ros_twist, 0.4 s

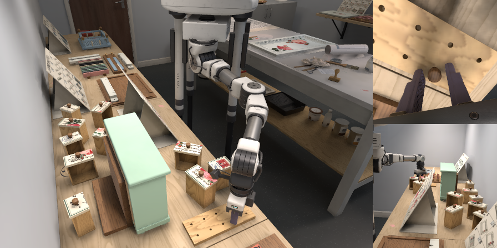R 870 235 30, 0 0 -100, -99 16 0, 30. Base. Camera 1406 208 718, -81 -20 -55, -24 97 0

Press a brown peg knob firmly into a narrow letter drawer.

twist: {linear: {x: 0.000, y: 0.000, z: 0.000}, angular: {x: 0.00, y: 0.00, z: 0.00}}
gripper: {position: 0.000}
cmd_vel: {linear: {x: 0.000, y: 0.000}, angular: {z: 0.000}}
